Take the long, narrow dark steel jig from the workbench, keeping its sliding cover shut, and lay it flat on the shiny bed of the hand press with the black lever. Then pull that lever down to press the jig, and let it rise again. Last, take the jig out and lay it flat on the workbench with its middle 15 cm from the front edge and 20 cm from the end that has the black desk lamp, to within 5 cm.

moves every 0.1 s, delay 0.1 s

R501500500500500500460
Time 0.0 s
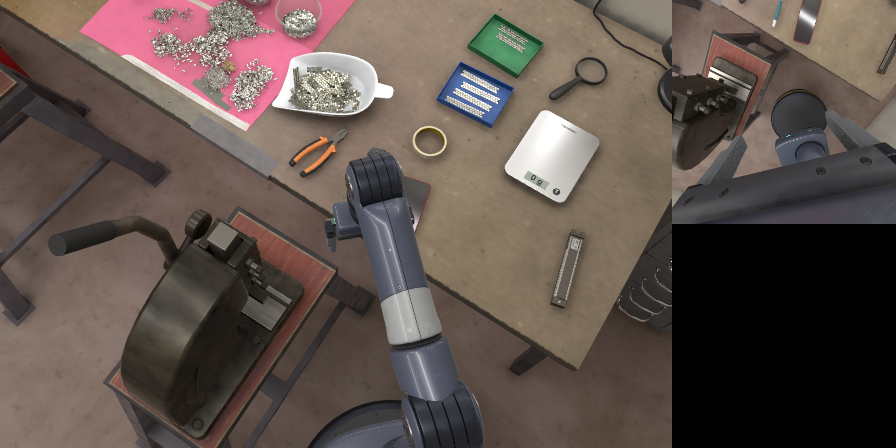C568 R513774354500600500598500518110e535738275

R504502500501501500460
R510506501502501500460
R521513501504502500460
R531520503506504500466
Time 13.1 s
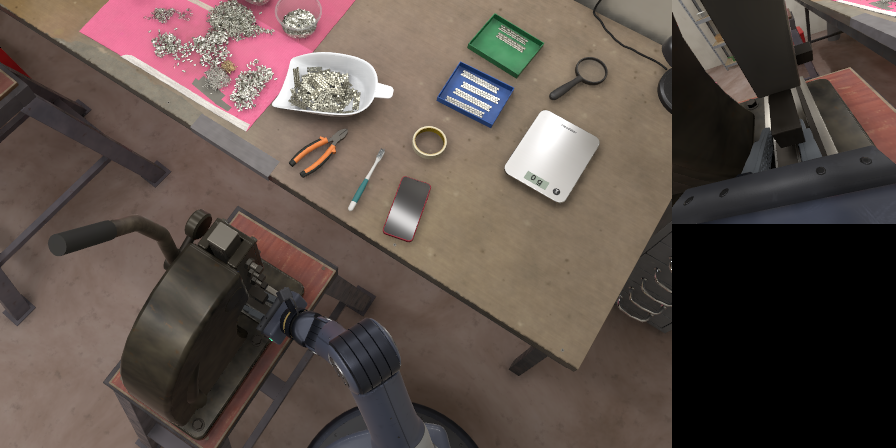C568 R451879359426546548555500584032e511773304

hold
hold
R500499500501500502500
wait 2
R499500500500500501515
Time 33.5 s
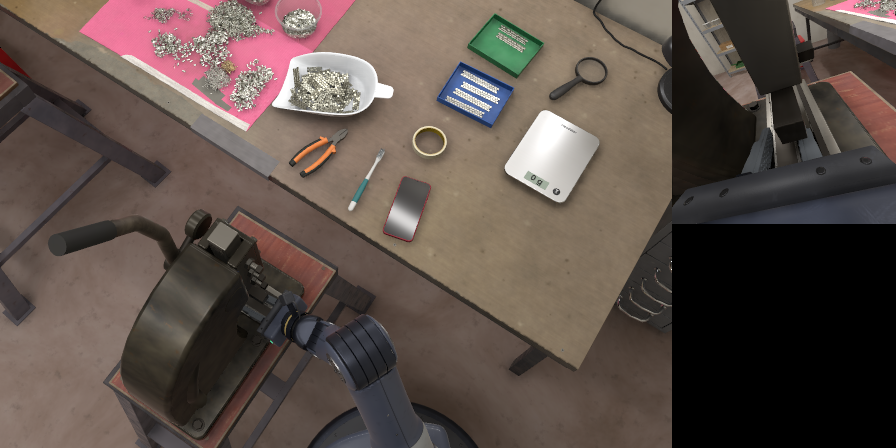C568 R450879358425543550555500584032e510775306

R508500496494500490500
R509500495493501488500
R509501494492501487500
R509501494492501488500
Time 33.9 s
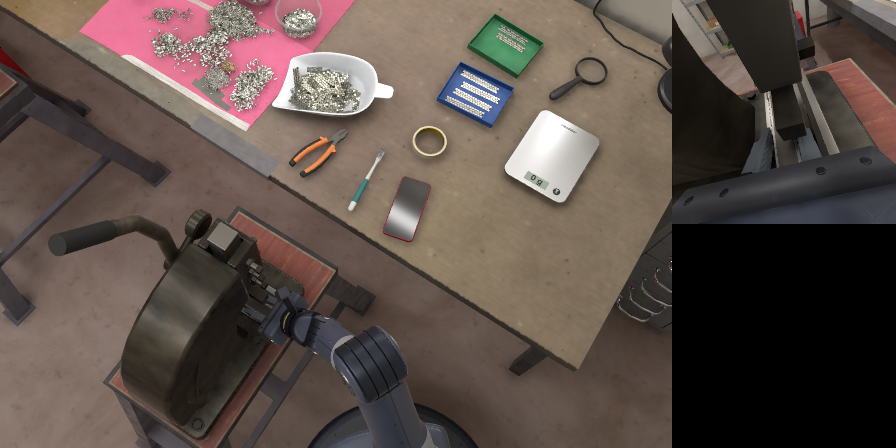C568 R453879357431557545554500584032e513770301

R508502495492501488500
R508500496494501491500
R509499495496500494500
R510495496499500498500
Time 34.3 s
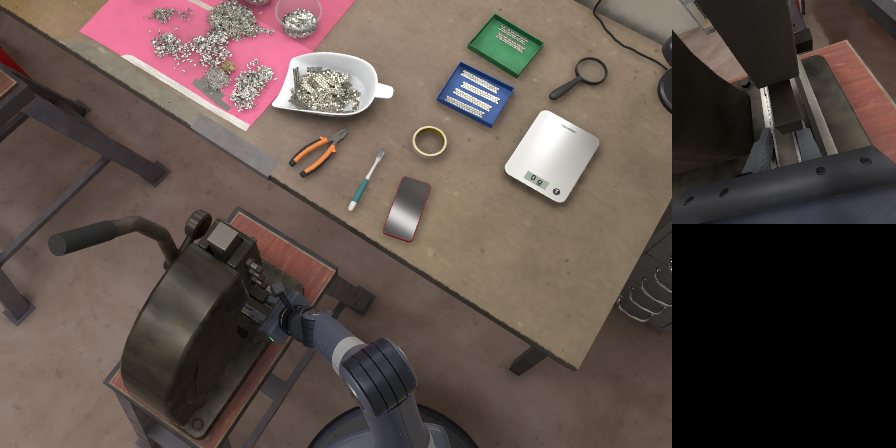C568 R456879355439569539555500584032e516767295

R512492497501500502500
R515490503502500504500
R518490510503500504500
R523491517502500503500
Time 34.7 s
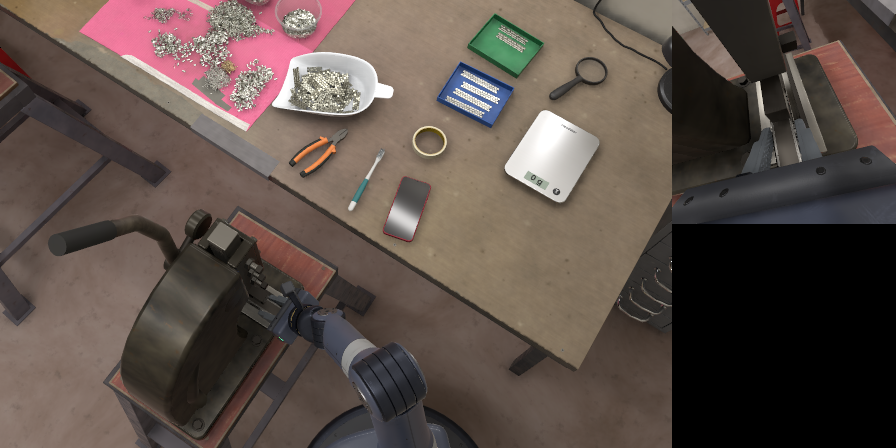C568 R462877355438568540555500584032e520766293

R526491524502500503500
R530490529
R534489531502501503500
R540488532502501504500
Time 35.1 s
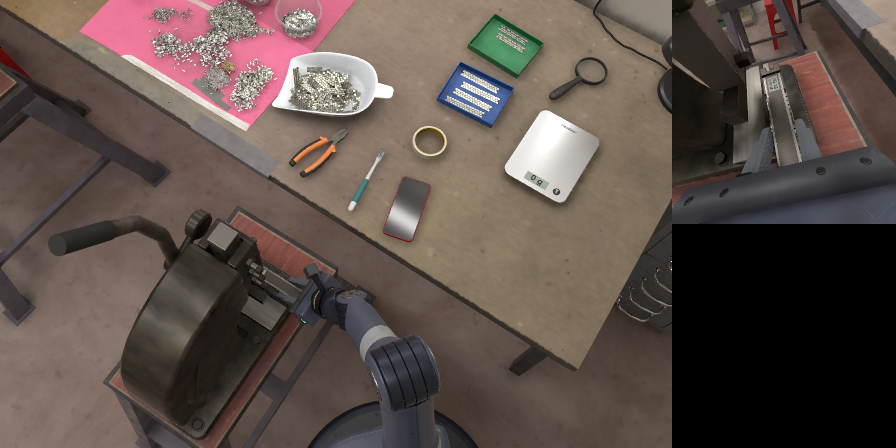C568 R474874366436565541554500584032e525766296

R544489530502500503500
R548490525502500502500
R549492518502501502500
R552494512
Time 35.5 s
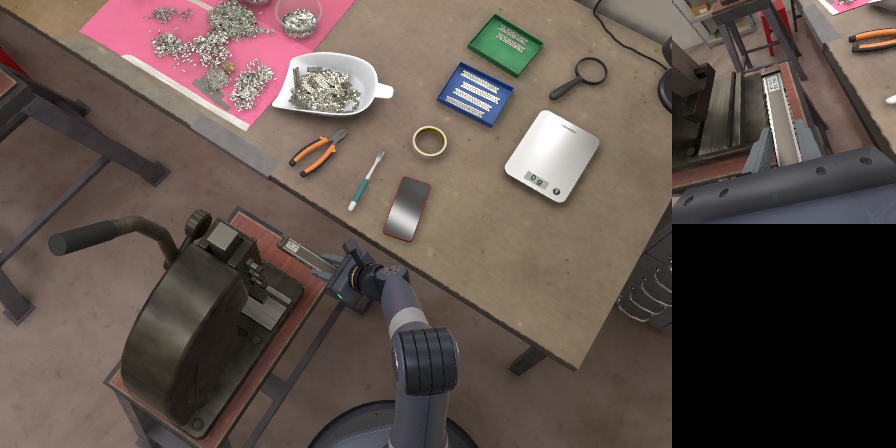C568 R493870378434562542554500584032e534767301

R553496506
R554497502
R554498499
R555498498
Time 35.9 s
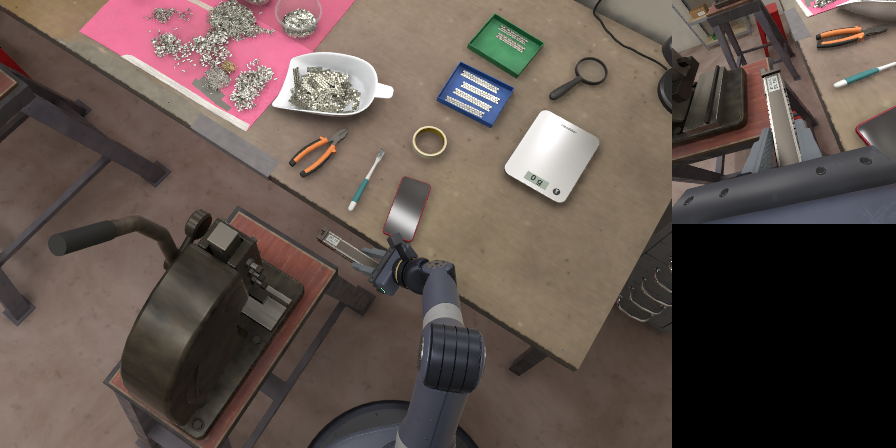C568 R517869380434562543554500584032e544768302

R553499498
R553499499
R554499498
R555498498
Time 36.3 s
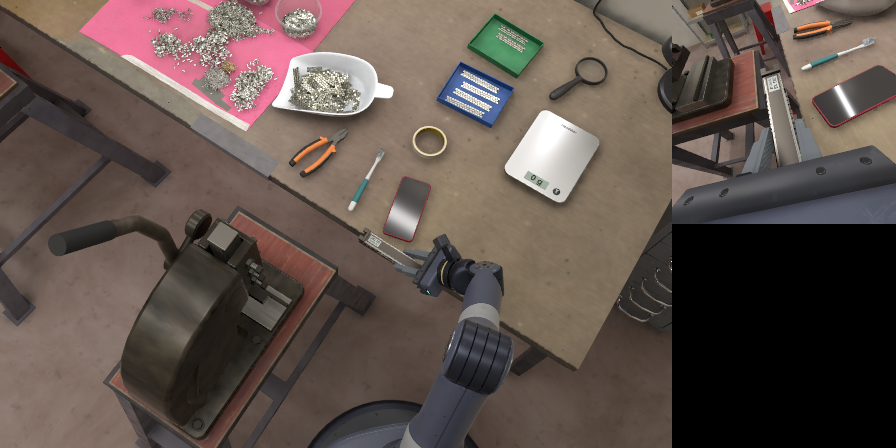C568 R541870379434562543555500584032e555769303

R554498499
R553499499
R553499498
R554498498
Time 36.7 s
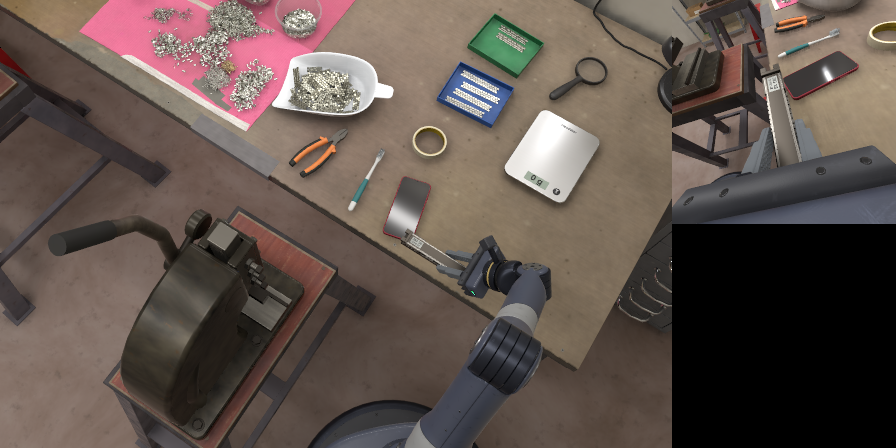C568 R565870378434562543555500584032e566773304

R553499499
R554499500
R554499499
R553501499
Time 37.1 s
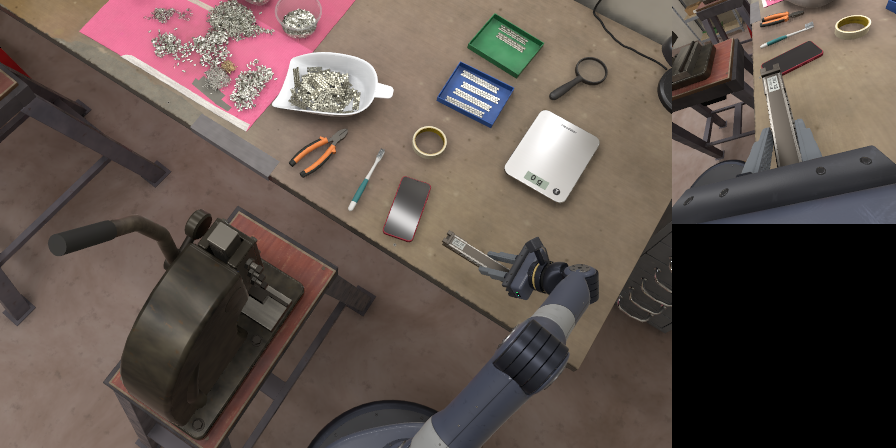C568 R589870377435563542555500584032e579780305

R551505500500500500500
R544511500499500499500
R535518500499500498500
R525522501499501498500
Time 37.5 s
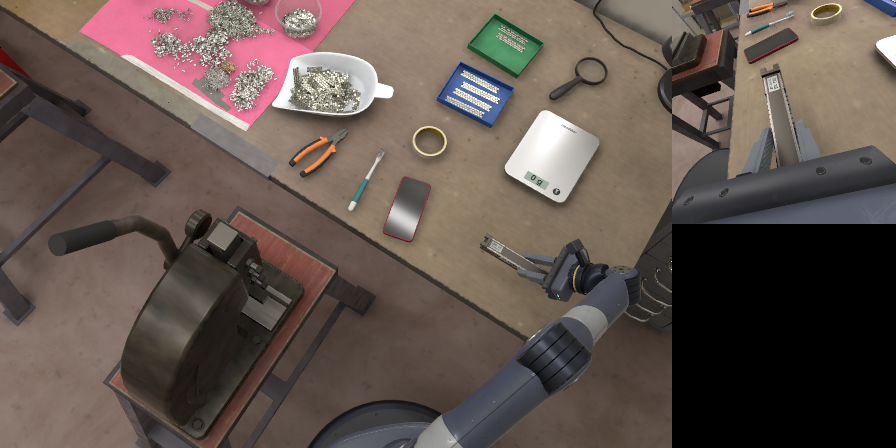C568 R610874376435564541554501584032e591790307

R517523502500501498500
R509519502500500498500
R503513500
R500506500
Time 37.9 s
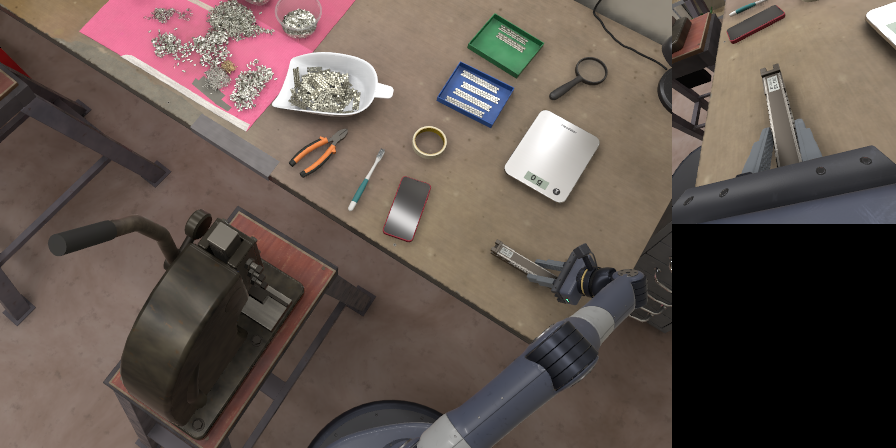C568 R617884376438567540555500584032e597798309

hold
hold
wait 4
R498498499501500501500
hold
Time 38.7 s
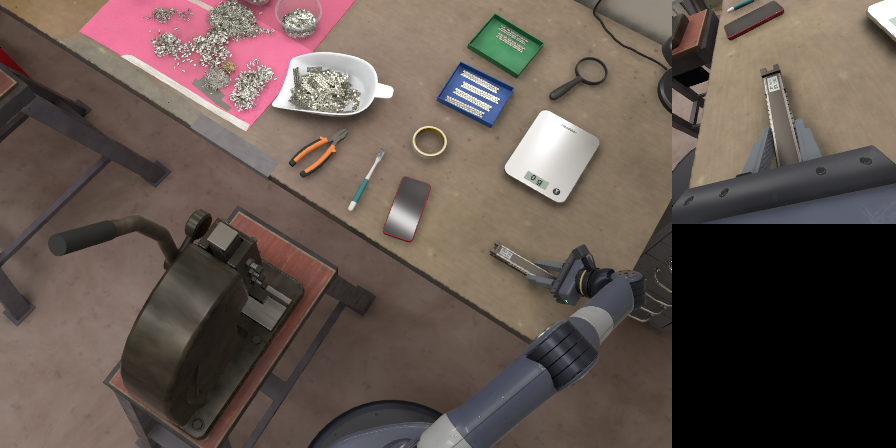C568 R616885377438567540555500584032e598799310

hold
hold
R499499500500500501522
hold
hold
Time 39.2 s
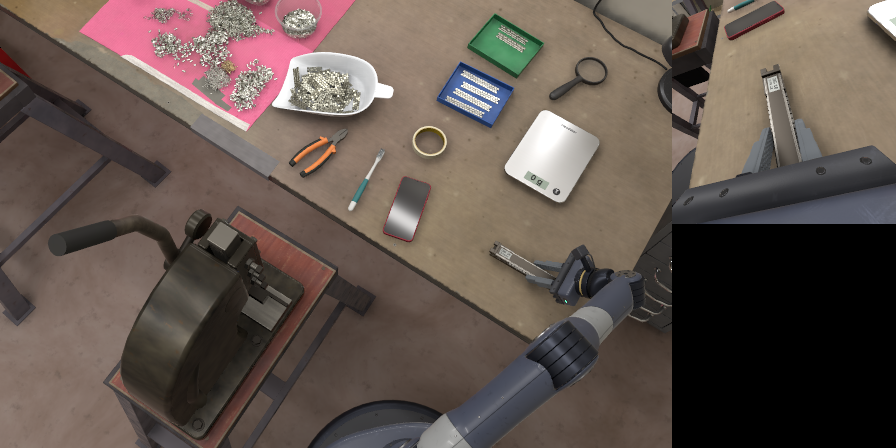C568 R616886377438567540555500584033e598799310

hold
hold
hold
R501496499
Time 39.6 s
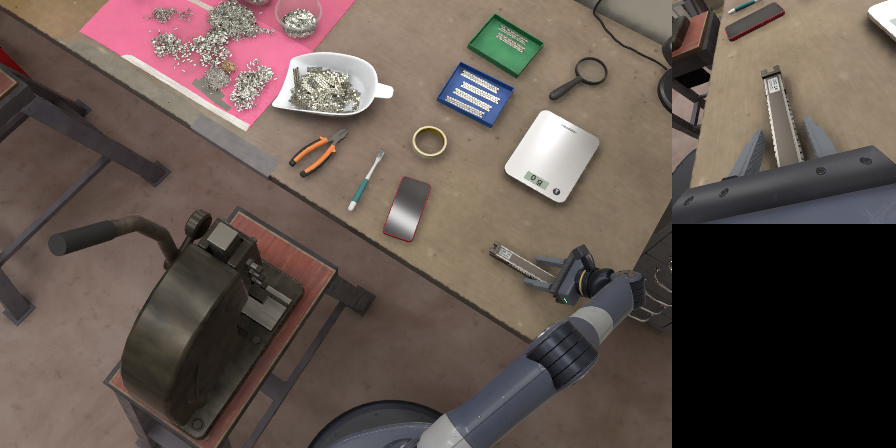C568 R616885377437567541555501584054e598799310

R504491497
R508482494
R512473491
R514467490
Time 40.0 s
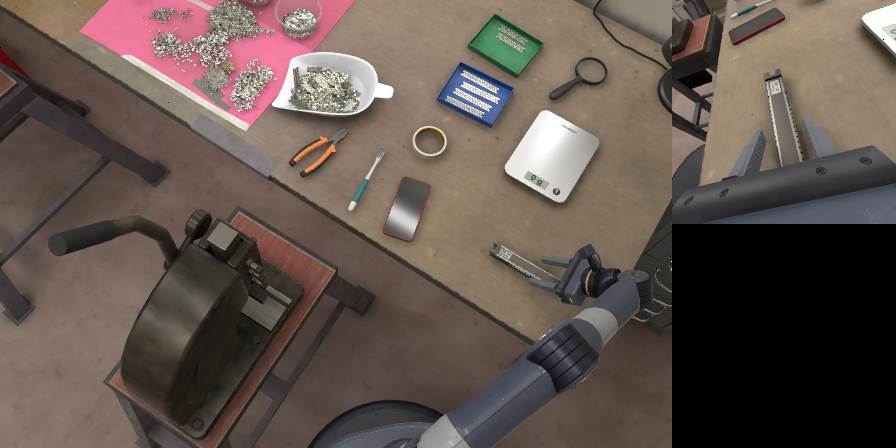C568 R619880375437567541555501584054e598798308

R514466490
R513472491
R509480494
R504489497
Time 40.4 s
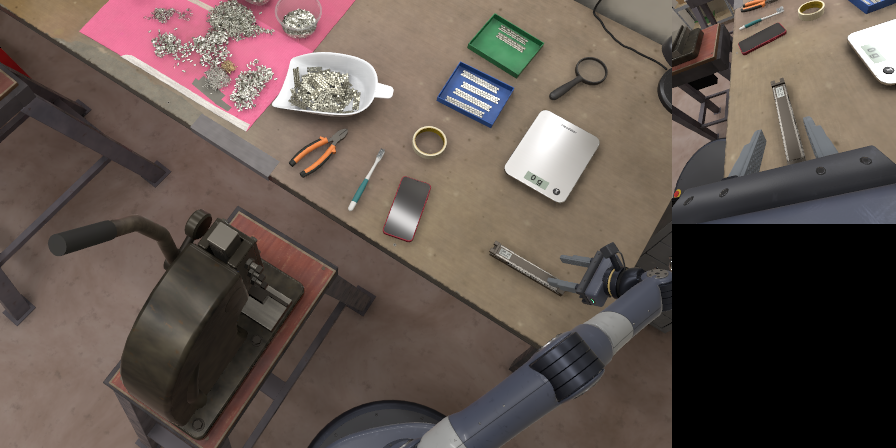C568 R625867371438567541555500584054e598794304

hold
hold
hold
hold
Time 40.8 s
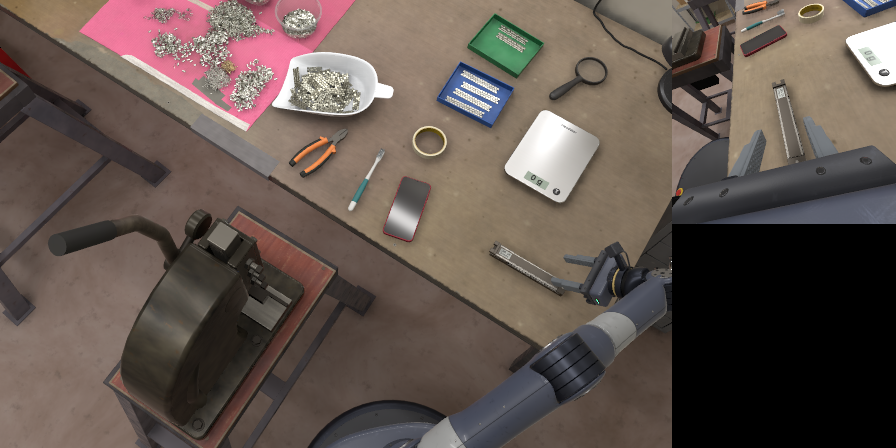C568 R625865370437567541555501584054e598793303

hold
hold
hold
hold
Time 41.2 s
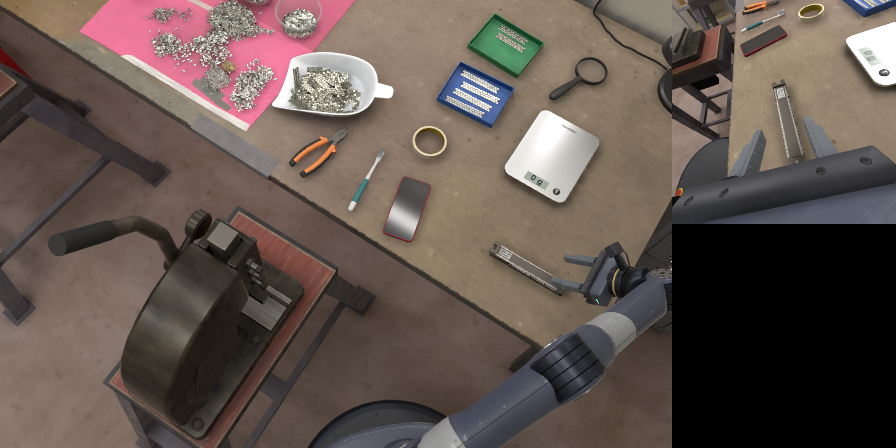C568 R625865370437567541555501584054e598794303

hold
hold
hold
hold
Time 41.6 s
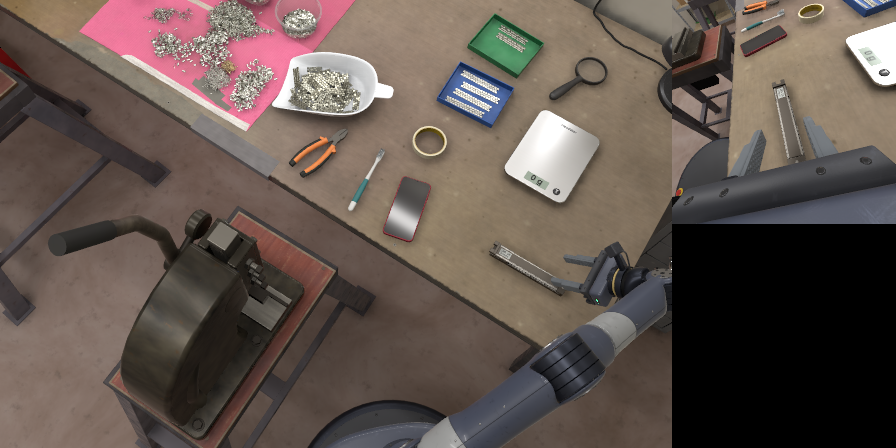C568 R625865370437567541555501584054e598794303

done
